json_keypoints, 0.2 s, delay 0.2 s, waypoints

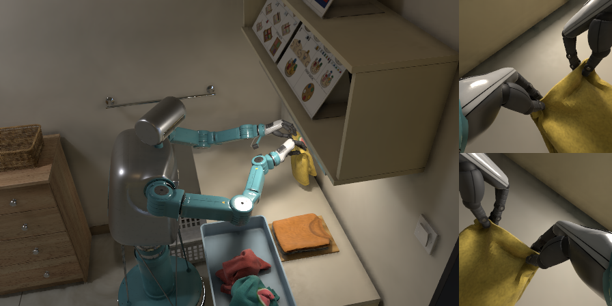R 737 19 252, 86 23 -46, 45 12 89, 3, tips 15 35 125, 20 53 126, 4 52 127. L 736 139 253, 85 -23 -47, -45 12 -88, 0, tips 15 -36 125, 20 -52 126, 4 -51 126. Base. Camera 180 -1426 1378, 13 79 -60, 98 -18 -3
{"right": {"points": [634.5, -8.5, 307.8, 732.2, 17.7, 242.2, 742.4, 20.4, 262.4], "thumb": [14.9, 34.7, 125.2], "index": [20.2, 53.0, 126.3], "middle": [4.0, 52.1, 126.7]}, "left": {"points": [633.5, 166.4, 309.2, 731.5, 140.4, 244.3, 740.6, 137.9, 262.2], "thumb": [15.3, -36.2, 125.4], "index": [20.2, -52.1, 126.1], "middle": [4.5, -50.8, 126.2]}, "base": [0.0, 0.0, 0.000]}

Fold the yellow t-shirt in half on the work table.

{"right": {"points": [656.6, -12.3, 298.9, 754.3, 13.9, 233.5, 763.4, 16.3, 251.1], "thumb": [16.5, 55.3, 118.2], "index": [19.9, 38.6, 120.9], "middle": [4.7, 43.4, 122.2]}, "left": {"points": [655.3, 162.4, 300.3, 753.0, 136.7, 234.7, 762.1, 134.2, 252.3], "thumb": [16.8, -56.4, 118.4], "index": [19.5, -37.6, 121.1], "middle": [4.1, -44.3, 122.8]}, "base": [0.0, -0.7, 0.000]}
